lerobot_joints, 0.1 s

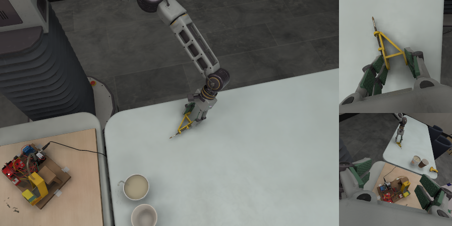R joints 45 39 -31 112 99 -81 141, 509 -44 363, -3 81 -59, 100 7 4, 112. L joints 49 75 -77 52 -54 69 -108, 474 687 8, 13 -40 -90, -94 -34 1, 56. Torso joints 356. Camera 945 478 1010, -45 10 -89, 22 98 0
{"right_j1.pos": 45.3, "right_j2.pos": 38.9, "right_j3.pos": -31.5, "right_j4.pos": 112.5, "right_j5.pos": 98.8, "right_j6.pos": -81.2, "right_j7.pos": 140.9, "right_grip.pos": 100, "left_j1.pos": 49.0, "left_j2.pos": 75.4, "left_j3.pos": -77.2, "left_j4.pos": 52.0, "left_j5.pos": -53.6, "left_j6.pos": 68.8, "left_j7.pos": -108.2, "left_grip.pos": 50, "t1.pos": 355.6}

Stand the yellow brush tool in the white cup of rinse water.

{"right_j1.pos": 45.3, "right_j2.pos": 38.8, "right_j3.pos": -31.5, "right_j4.pos": 112.5, "right_j5.pos": 98.8, "right_j6.pos": -81.2, "right_j7.pos": 140.9, "right_grip.pos": 100, "left_j1.pos": 49.0, "left_j2.pos": 75.3, "left_j3.pos": -77.2, "left_j4.pos": 51.9, "left_j5.pos": -53.5, "left_j6.pos": 68.8, "left_j7.pos": -108.3, "left_grip.pos": 34, "t1.pos": 355.5}
